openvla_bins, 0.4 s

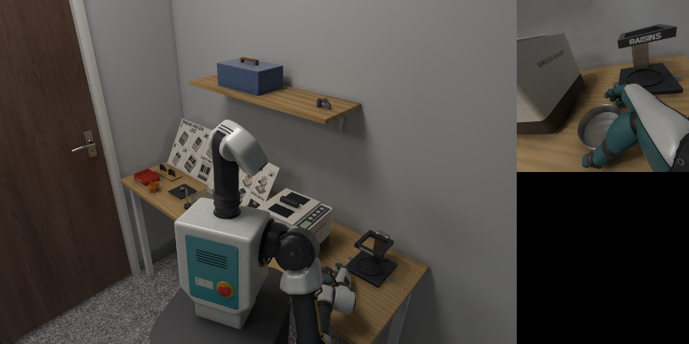R 267 400 1395, -43 19 88, 77 -43 47, 96, tips 15 -14 121, 21 109 122, 4 111 123, -13 109 120, -28 107 100. Base. Camera 1804, 0 -88 -48

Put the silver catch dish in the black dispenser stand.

128 128 128 128 128 128 206 128 136 131 128 119 131 128 116 130 128 123 128 129 124 130 128 128 128
